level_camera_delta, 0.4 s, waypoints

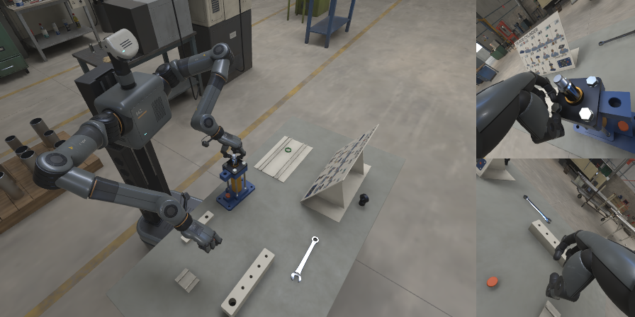R -164 903 472, 0 100 0, 92 0 -40, 14, tips 17 26 108, 26 67 109, 6 44 75, -13 41 67. L -64 854 868, 4 100 -2, -100 4 1, 10, tips 17 -28 108, 26 -64 109, 6 -44 75, -13 -40 66. Base. Camera 1839, -4 70 71, 100 6 0

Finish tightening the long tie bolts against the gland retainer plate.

R500500500500500500501t500499500i500500500m500500499r500500499 L500501501500500500493t501495500i500505500m500500500r500500500 B500500500
